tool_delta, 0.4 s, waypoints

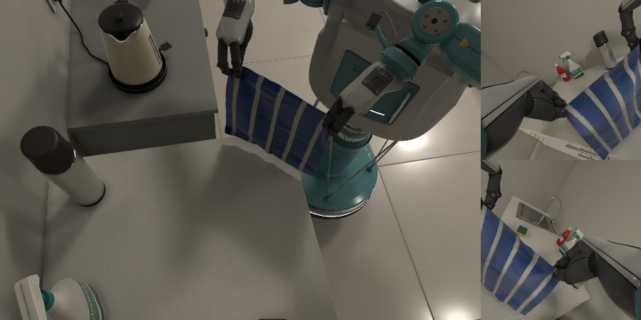R 6 574 472, 2 96 -29, -42 -26 -87, 0, tips 15 41 125, 21 49 125, 3 47 125. L 187 576 352, -28 96 -10, 64 26 72, 0, tips 12 -47 124, 22 -50 125, 3 -51 126. Camera 1749, 2 90 43, 100 -3 0

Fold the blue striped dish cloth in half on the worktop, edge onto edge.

R472496524499499502500t506541476i496472484m502486492 L519492527500500502500t509463478i495528484m502514491
